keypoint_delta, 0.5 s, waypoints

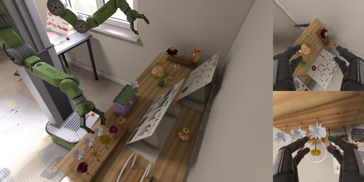R -192 660 404, 50 72 -49, 70 -1 71, 52, tips 18 -34 147, 18 34 146, -18 34 146, -18 -34 146. L 49 440 1164, 64 74 18, 71 -67 21, 95, tips 18 56 147, 18 -55 147, -18 -55 147, -18 55 147. Base. Camera 1535, 1 70 71, 100 -2 0

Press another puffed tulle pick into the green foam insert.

R504518494498500496504500503t500501500i500500500m500499500r500501500 L500500500503497501497503499t500500500i500499500m500500500r500500500 B500500500
